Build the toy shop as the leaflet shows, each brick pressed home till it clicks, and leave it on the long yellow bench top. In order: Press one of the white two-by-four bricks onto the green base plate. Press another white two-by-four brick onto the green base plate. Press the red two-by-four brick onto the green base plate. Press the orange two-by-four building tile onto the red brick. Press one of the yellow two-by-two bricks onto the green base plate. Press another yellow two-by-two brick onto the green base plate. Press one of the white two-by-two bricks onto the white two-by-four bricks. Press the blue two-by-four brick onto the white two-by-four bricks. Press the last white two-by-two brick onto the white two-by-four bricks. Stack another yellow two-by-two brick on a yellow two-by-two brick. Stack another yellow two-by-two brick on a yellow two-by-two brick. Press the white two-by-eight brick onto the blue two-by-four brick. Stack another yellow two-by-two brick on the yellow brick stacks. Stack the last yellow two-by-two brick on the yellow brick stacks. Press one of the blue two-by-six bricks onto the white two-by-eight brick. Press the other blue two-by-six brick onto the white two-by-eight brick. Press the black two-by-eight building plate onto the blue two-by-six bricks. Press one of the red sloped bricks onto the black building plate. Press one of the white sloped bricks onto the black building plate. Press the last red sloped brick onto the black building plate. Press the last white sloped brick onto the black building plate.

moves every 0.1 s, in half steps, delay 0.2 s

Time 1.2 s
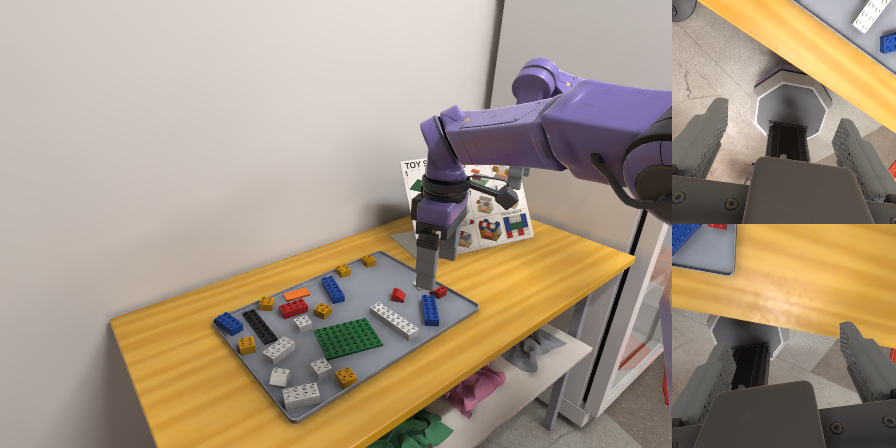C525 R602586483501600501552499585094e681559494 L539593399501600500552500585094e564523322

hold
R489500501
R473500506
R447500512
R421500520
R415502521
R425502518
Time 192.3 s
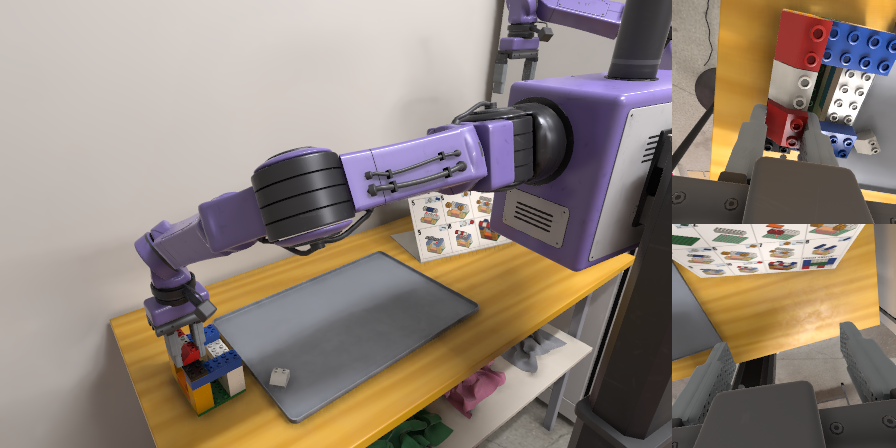C525 R615545548501600500588499548094e688513511 L430636397501600499578500563031e489542354

hold
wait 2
L500508500
L500514500
L500520500
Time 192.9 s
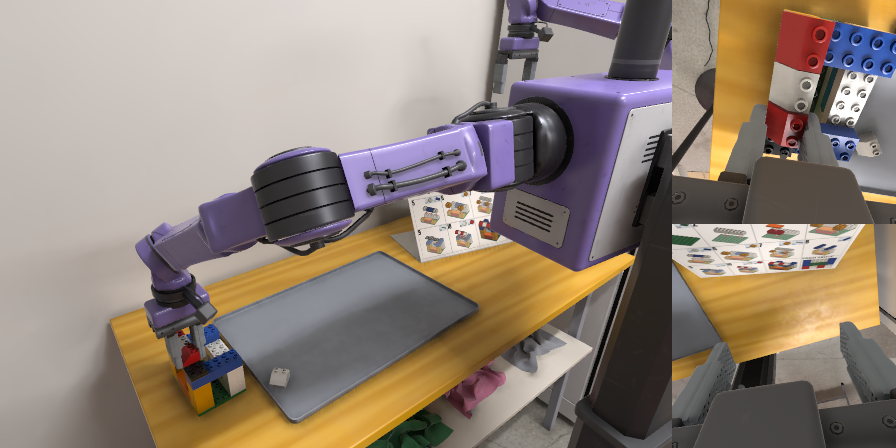C525 R615545548501600500588499548094e688513511 L430636397500600499578500563031e489542354

L501522497
L499520498
L501518497
L501510497
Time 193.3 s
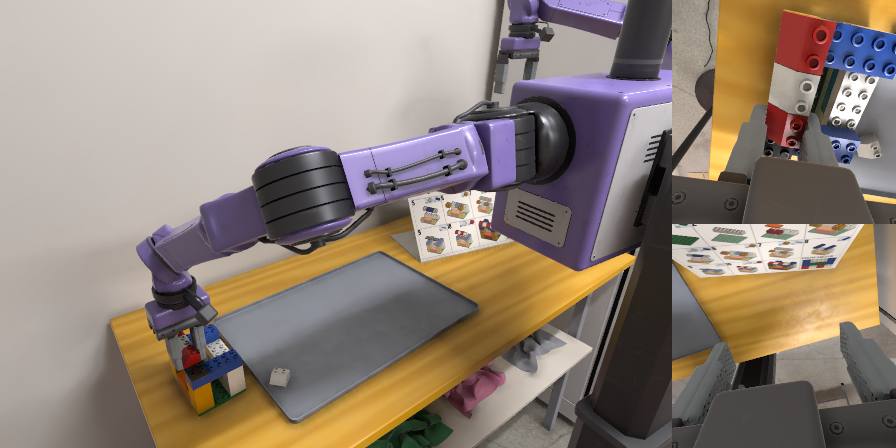C525 R616545548501600500588499548094e688513511 L430637397500600499577500563031e488542355

L501504497
hold
L501502497
hold
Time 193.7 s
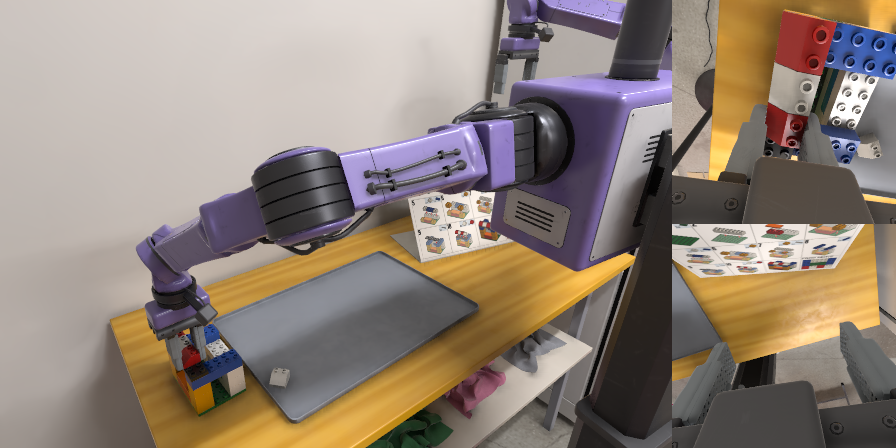C525 R615545548501600500588499548094e688513511 L430637397500600499577500563031e489542355

hold
L499502498500500500515
L499502498500500500510
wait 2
L503496501
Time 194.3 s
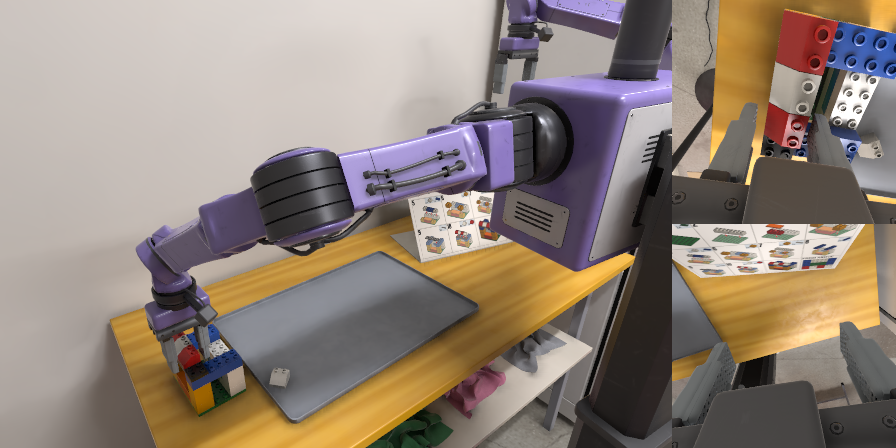C525 R615545548501600500588499548094e688513511 L430637397500600499577500563041e489542355

L504476502
L513456502500498500500
L544446509500482500500
L585452516500462500500
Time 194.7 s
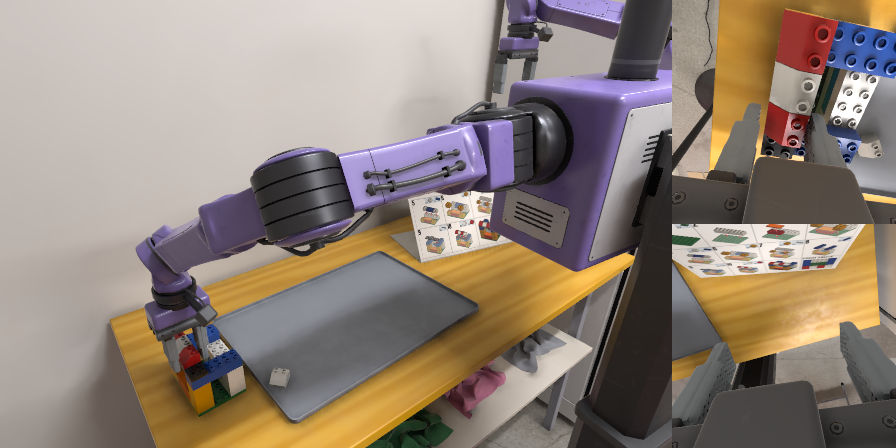C525 R615545548501600500588499548094e688513511 L431635397500600499578500563041e490542353

L624470523499438498500
L645490528499422498500e540468454
L645518528501416497500
L632544526501418497503
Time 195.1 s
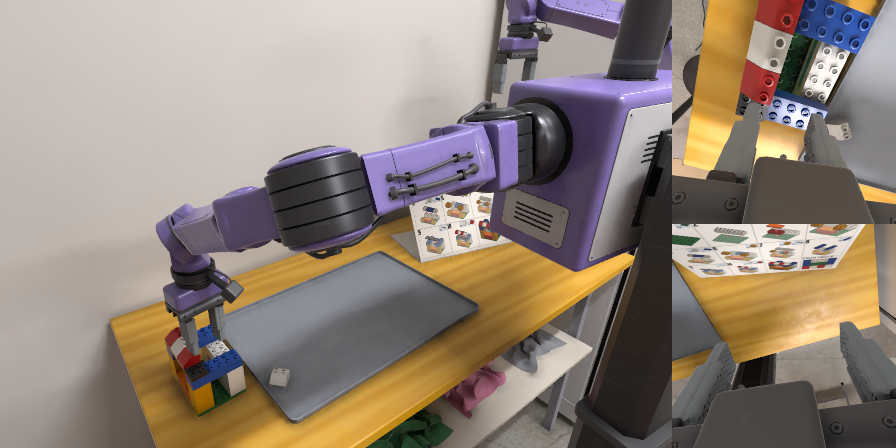C525 R615545547502600500588499548094e688513511 L445628400500600499561501580041e497538344

L606580520501442497500
L582608515501468497496
L551610508
L525590504
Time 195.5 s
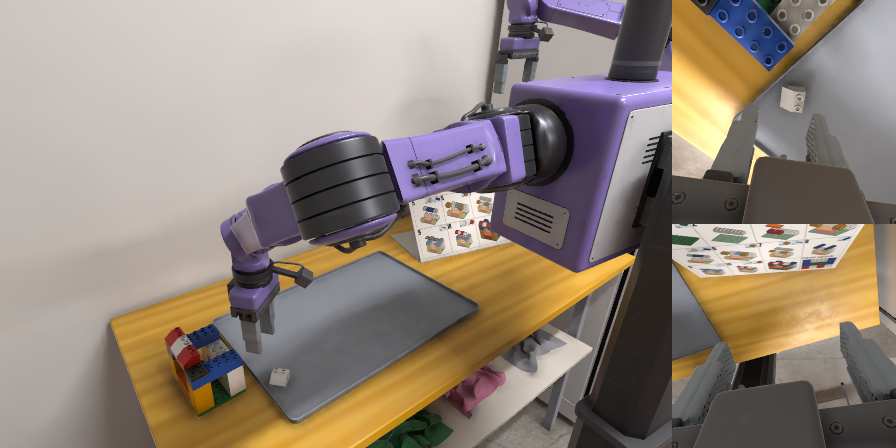C525 R616545548501600500588499548094e688513511 L467636405501600499522500598044e497536345

L507554500500502500500
hold
hold
hold
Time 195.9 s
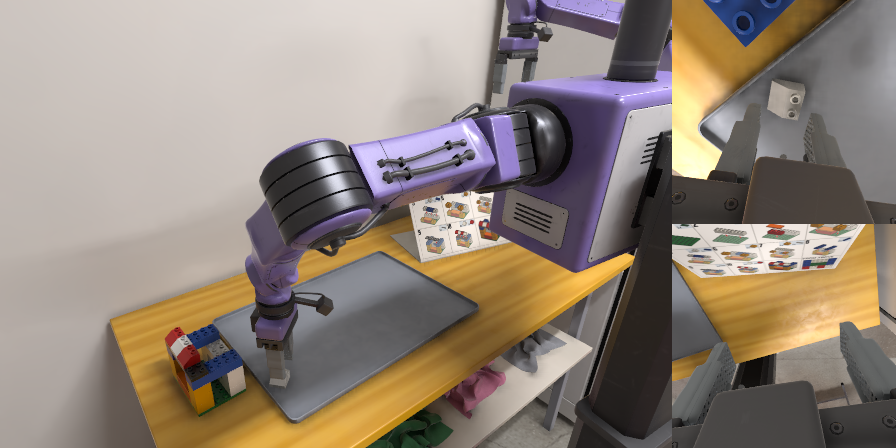C525 R615545548501600500588499548094e688513511 L471650406502600500520500598040e492540350

hold
L500500500
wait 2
L500516500
L499530503
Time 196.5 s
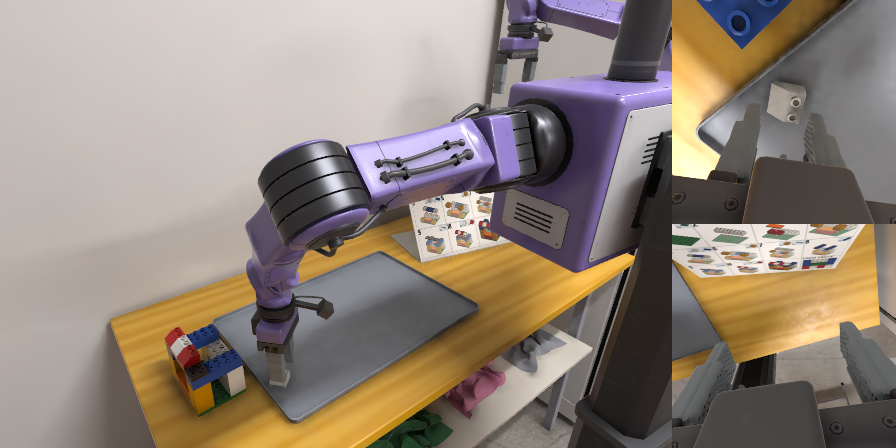C525 R615545548501600500588499548094e688513511 L472651406501600500521500598040e492540350

L499542503
L499540503
L500528500
L500512500501500502460
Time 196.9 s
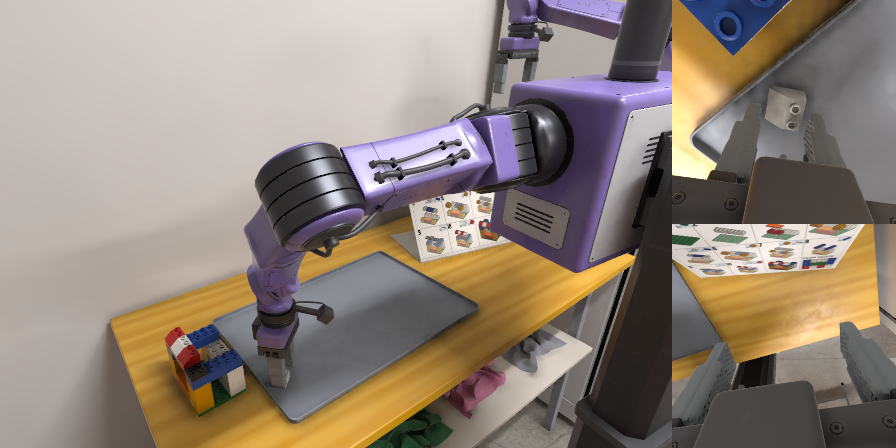C525 R615545548501600500588499548094e688513511 L471656406501600499521500598040e490542353

hold
hold
hold
L500496500
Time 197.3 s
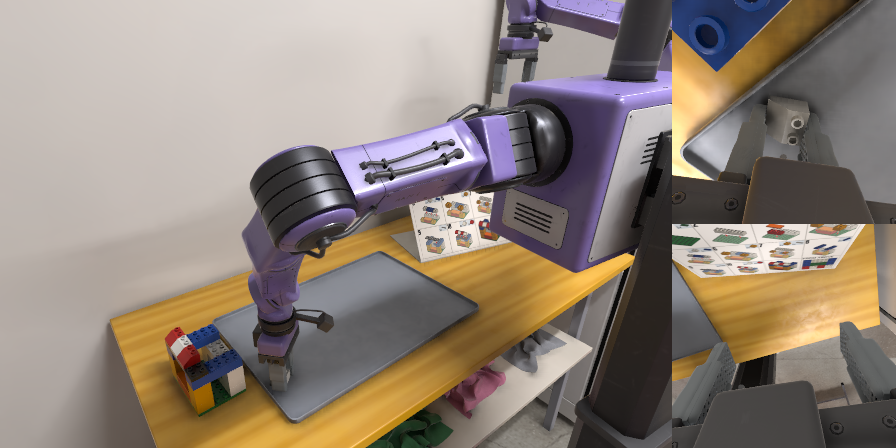C525 R615545548501600500588499548094e688513511 L471658406501600500521500598031e489542354

L500474500
L500444500
L500402500
L494372497500502500500
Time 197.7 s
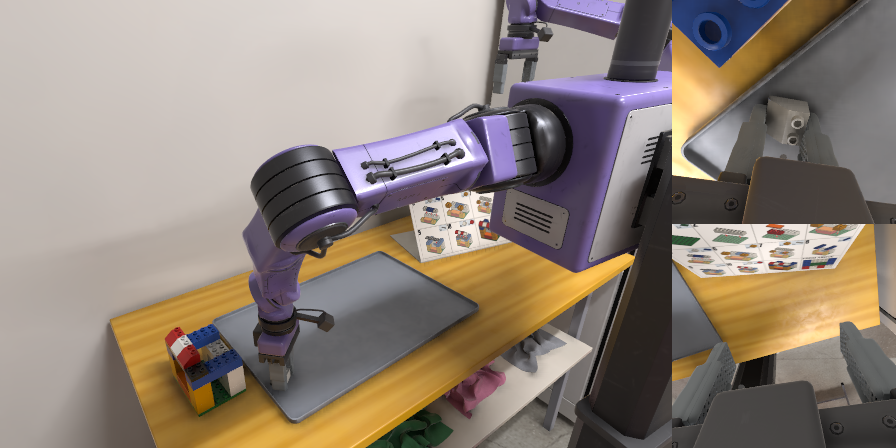C525 R615545548501600500588499548094e688513511 L471656406501600500521500598031e491541351

L469364486499514498500
L436376472499532498500
L395412457499558498500
L367448445499578498500
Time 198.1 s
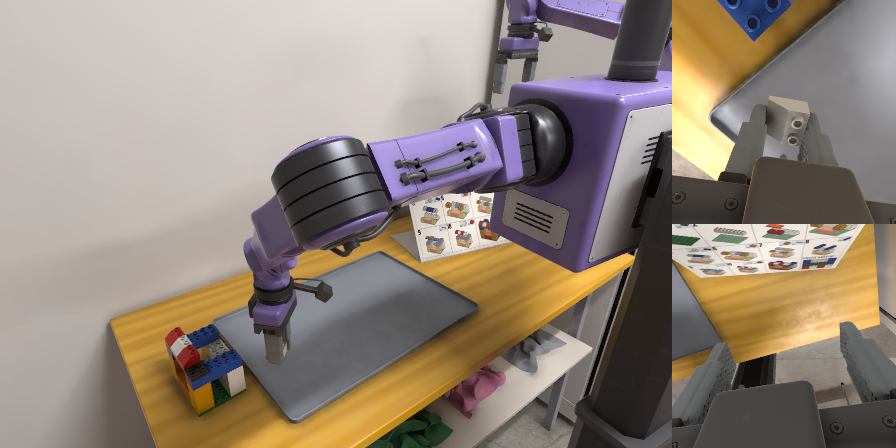C525 R616545547501600500588499548094e688513511 L469636405500600500524500597031e499536342

L363478442500588500500
L378496448500586500500
L407512459499560503500
L432524470
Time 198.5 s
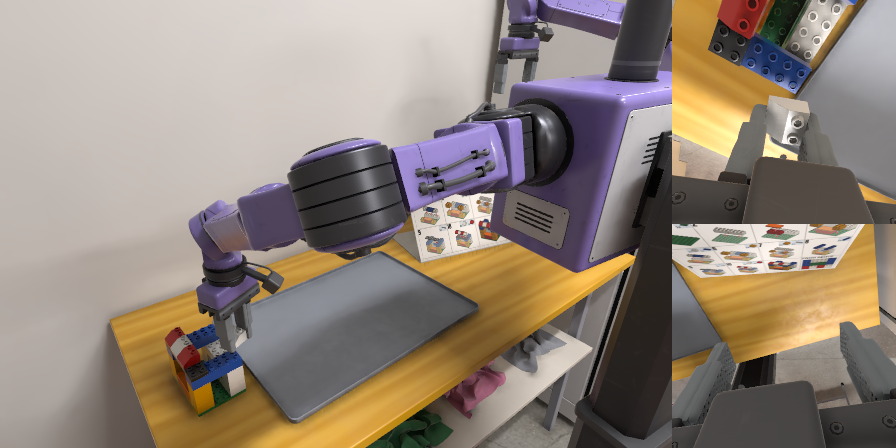C525 R615545548501600500588499548094e688513511 L447627396502600500563499577031e499538342

L462522482
hold
L495504499
L500500500500500500500
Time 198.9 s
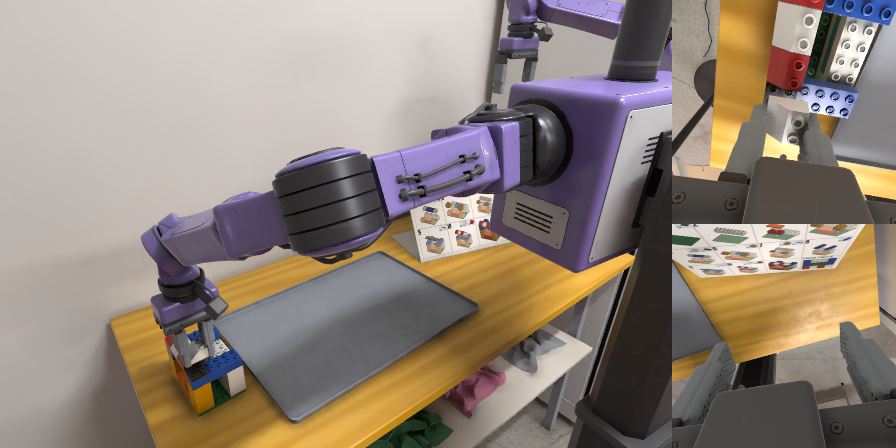C525 R615545548501600500588499548094e688513511 L436630390501600499577500563031e496540345

L500500500
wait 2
L502506499
L503512498
L503520498
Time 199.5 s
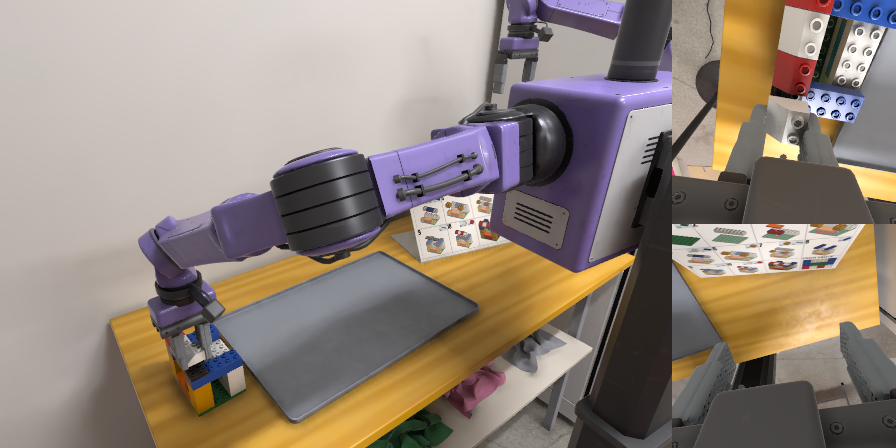C525 R615545548501600500588499548094e688513511 L436630390501600499577500563031e495540346

L502526499
L500526500
L498522501
L498516501
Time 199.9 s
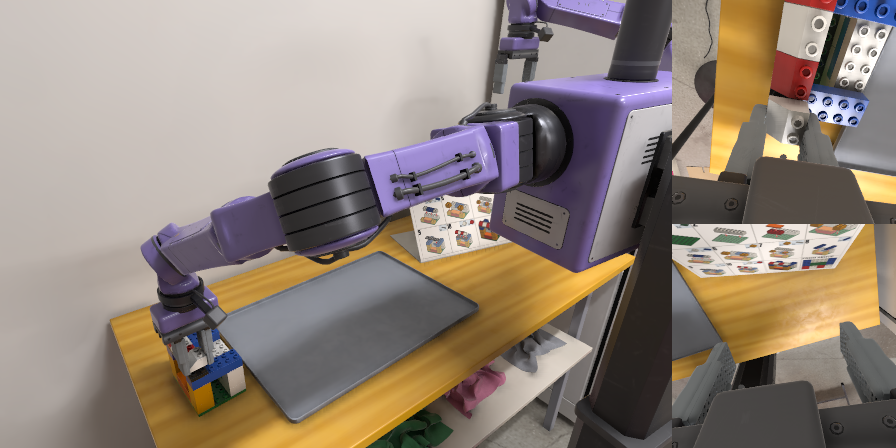C525 R615545547501600500588499548094e688513511 L436634390501600499577500563031e494540347

L498510501
hold
hold
hold
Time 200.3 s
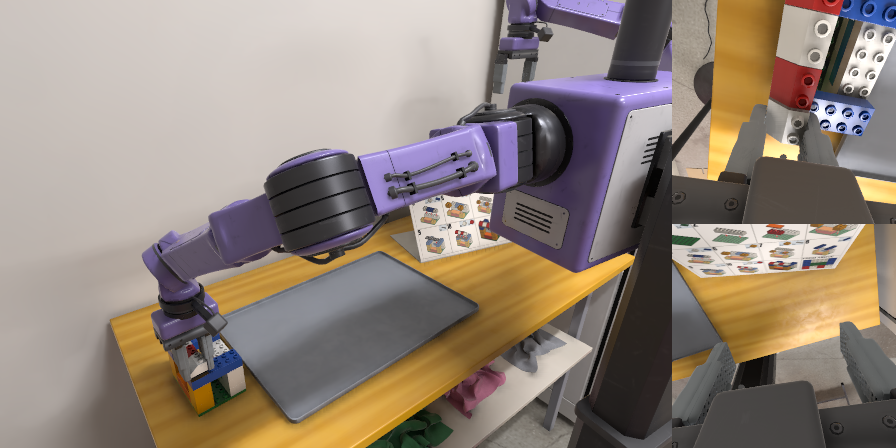C525 R615545548501600500588499548094e688513511 L436636390501600499577500563031e494541348

hold
L502508499
L502514499
L502518499
L502522499
hold
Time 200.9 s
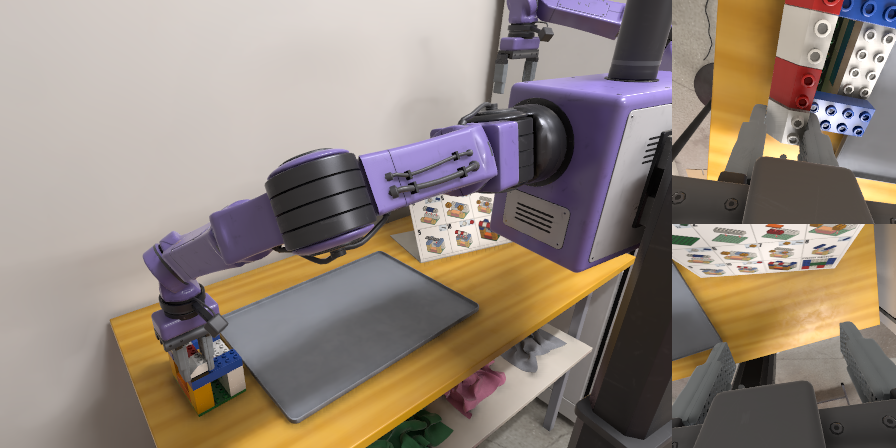C525 R616545548501600500588499548094e688513511 L436637390500600500577500563031e494541348

hold
L500510500
L500502500
hold
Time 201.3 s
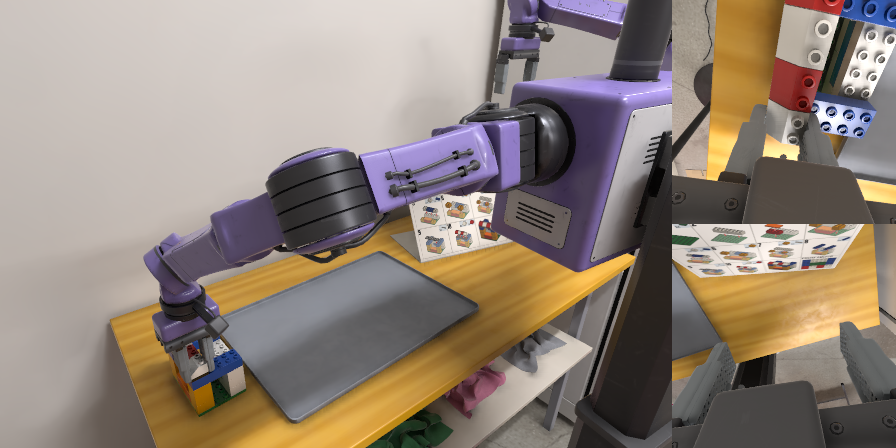C525 R616545548501600500588499548094e688513511 L436637390500600500577500564031e493541348

hold
hold
hold
L500502500500500500514
L500502500500500500510
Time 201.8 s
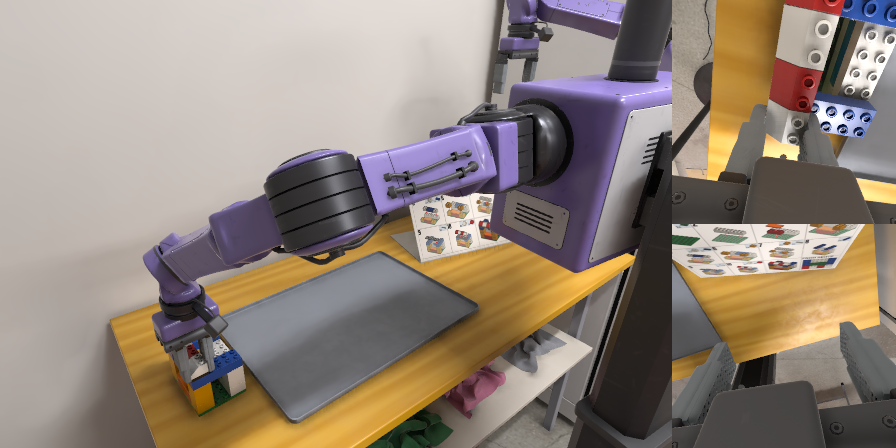C525 R615545548501600500588499548094e688513511 L436637390501600499577500563031e493541348

hold
hold
L500486500
L500466500
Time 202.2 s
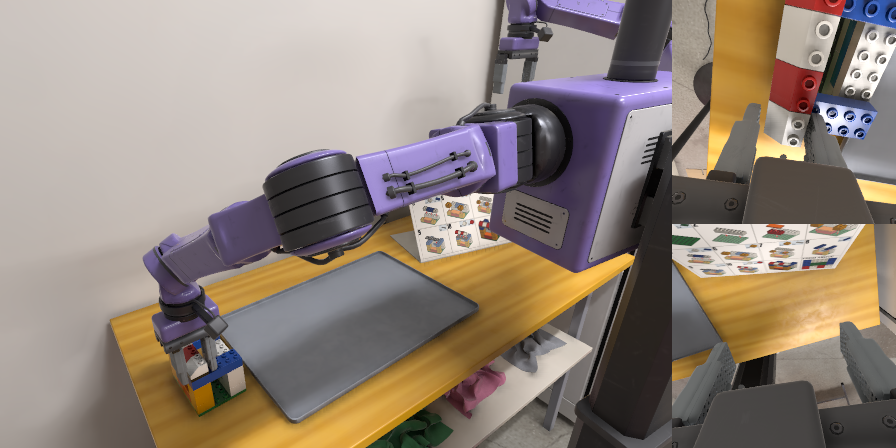C525 R615545548501600500588499548094e688513511 L436637390501600499577500563041e493541348

L506436506
L518406515
L540392537
L565396562
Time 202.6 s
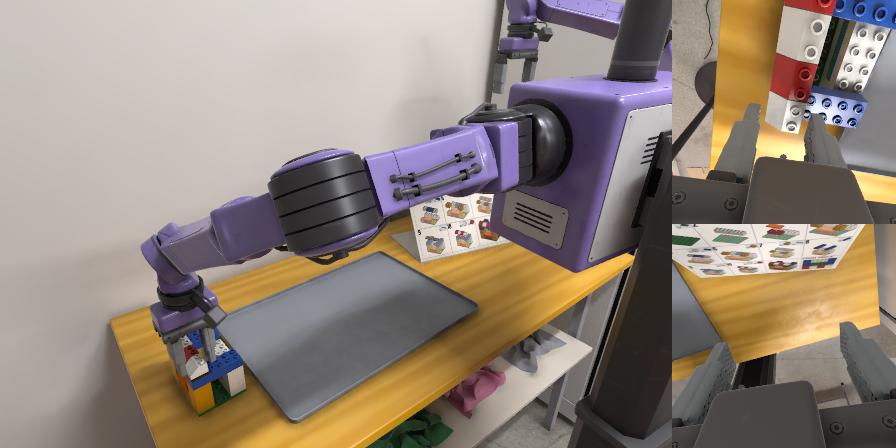C525 R615545548502600500588499548094e688513511 L437628391501600500577500564041e496540345

L586414582499500498540
L597432592499500498540
L590448585499500498540
L573462571499500498515
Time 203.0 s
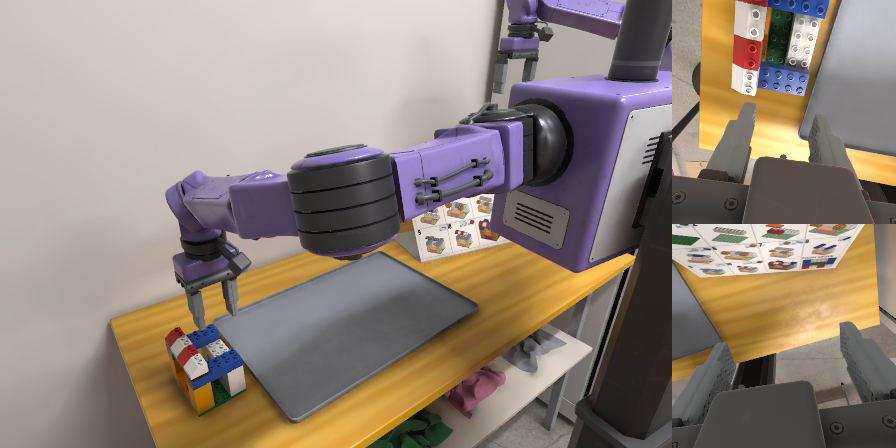C525 R615545547501600500588499548094e688513511 L449612403500600499577500564079e500537341

L550476547
hold
hold
L501500502
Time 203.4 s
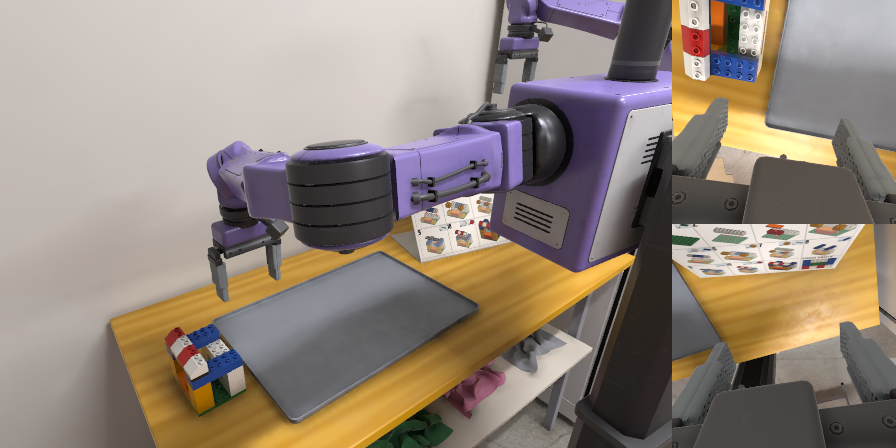C525 R615545548501600500588499548094e688513511 L459607413500600499577500564094e498536342

hold
hold
hold
hold
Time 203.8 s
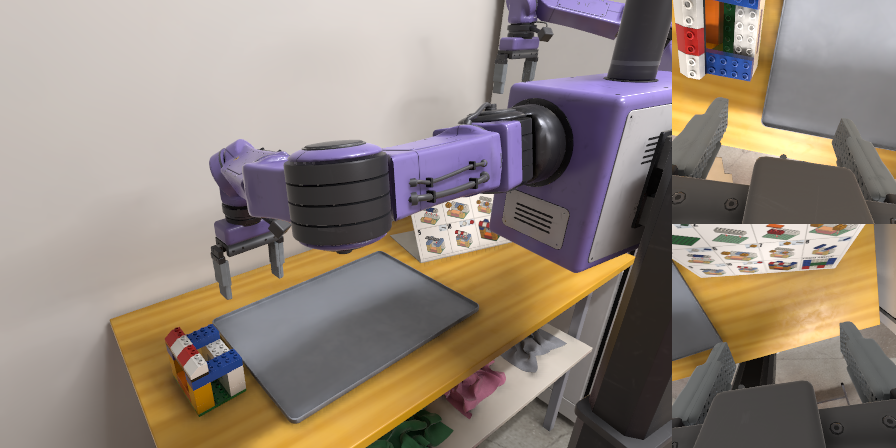C525 R615545547501600500588499548094e688513511 L459607413501600499577500564094e498537343

hold
hold
hold
hold
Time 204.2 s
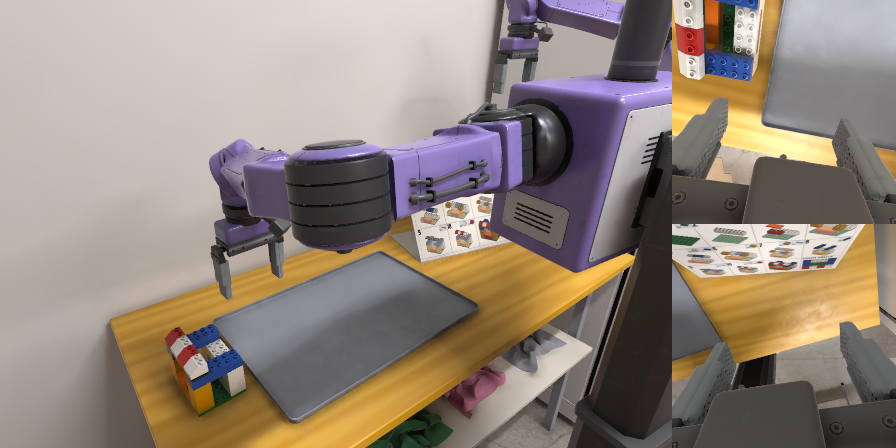C525 R615545548501600500588499548094e688513511 L459607413501600499577500564094e498537343

done
